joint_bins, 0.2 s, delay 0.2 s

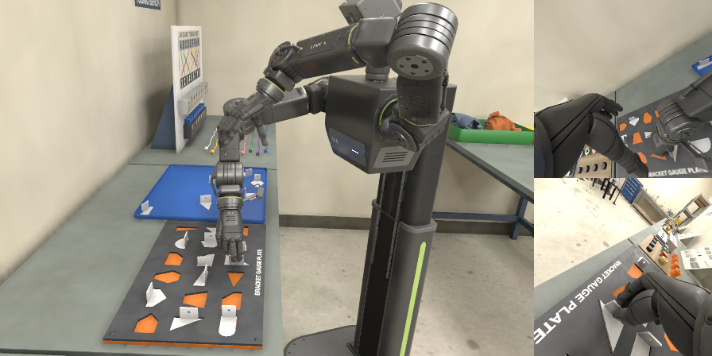R joints 80 8 -105 81 84 -39 -1, 477 127 38, -4 -5 -100, 24 97 -6, 0, tips 13 34 105, 20 45 105, 6 44 106, -8 35 47, -18 35 43. L joints 142 40 -121 125 87 -66 83, 459 118 324, 0 0 -100, -100 0 0, 81, tips 13 10 103, 18 -89 104, 3 -90 105, -11 -90 102, -24 -88 86. Torso joints 761. Base. Camera 705 960 571, -32 -88 -35, -94 33 4

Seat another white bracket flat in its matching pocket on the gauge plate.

127 132 126 135 115 135 137 0 127 129 127 128 128 128 128 128 128 128 129 127 128 128 128 128 128 128 128 128 128 128 255 128 128 128 128 128 128 128 128 128 128 128 128 128 128 128 128 128 128 128
